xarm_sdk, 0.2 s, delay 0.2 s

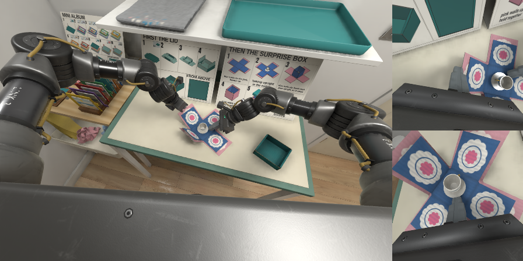R 508 -50 25, 0 65 -76, 100 0 0, 0. L 600 97 73, 39 -30 -87, -67 -74 -4, 0. Base. Head 3 59. Camera 115 3 637, 52 3 -85, 6 -100 0
right.set_servo_cartesian([508.1, -50.3, 24.9, 179.7, -40.5, 90.2])
right.set_gripper_position(0)
left.set_servo_cartesian([599.9, 96.9, 73.0, -177.1, -29.5, -43.3])
left.set_gripper_position(0)
base.move(0.0, 0.0, 0.0)
head.move(3.4, 58.7)

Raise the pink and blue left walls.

right.set_servo_cartesian([507.5, -48.2, 13.0, 180.1, -39.9, 89.8])
left.set_servo_cartesian([560.7, 59.3, 102.1, -187.5, -39.1, -37.5])
left.set_gripper_position(2)
head.move(3.3, 58.7)
